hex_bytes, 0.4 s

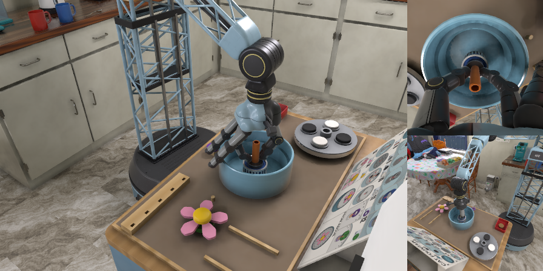R 119 581 726, 0 100 0, -99 0 -17, 18, tips 0 -22 176, 30 125 157, 0 20 179, -30 123 158. Camera 666, -2 58 82, 100 4 0

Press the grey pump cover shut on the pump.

7FA80272A800800800D568007D08078008008008008217FE800800800
